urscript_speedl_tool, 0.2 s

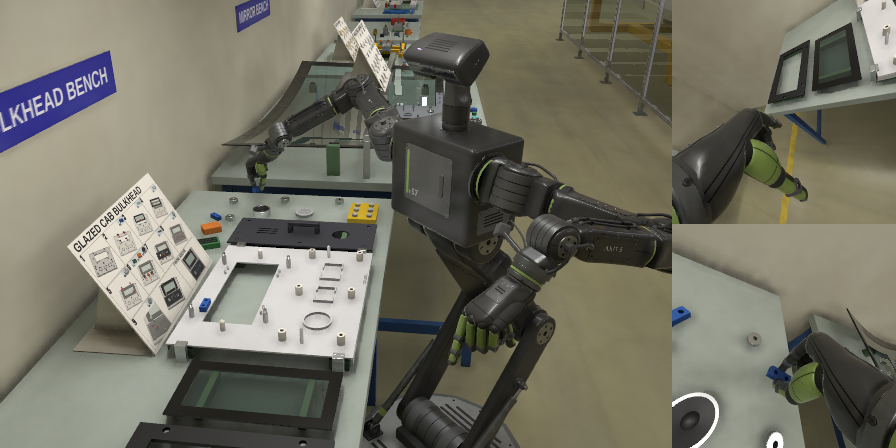R -276 792 1955, 0 100 0, -78 0 63, 3, tips 15 33 124, 16 58 125, 7 44 64, -10 41 57, -22 41 51. L 236 648 854, 0 100 -1, 91 1 40, 71, tips 15 13 123, 16 -104 124, 6 -43 74, -10 -40 66, -21 -39 60. Base. Camera 846, -1 43 90, 100 1 0

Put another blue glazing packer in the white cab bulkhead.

speedl(in_tool([0.021, -0.010, -0.233, 0.00, 0.00, 0.00]), a=5) # right
rq_move(255) # right
set_thumb([0.000, 0.000, 0.000]) # right
set_index([0.000, 0.000, 0.000]) # right
set_middle([0.000, 0.000, 0.000]) # right
set_ring([0.000, 0.000, 0.000]) # right
set_little([0.000, 0.000, 0.000]) # right
speedl(in_tool([-0.001, 0.002, 0.000, 0.00, 0.00, 0.00]), a=5) # left
rq_move(66) # left
set_thumb([0.000, 0.000, 0.000]) # left
set_index([0.000, 0.000, 0.000]) # left
set_middle([0.000, 0.000, 0.000]) # left
set_ring([0.000, 0.000, 0.000]) # left
set_little([0.000, 0.000, 0.000]) # left
set_base([0.000, 0.000, 0.00])
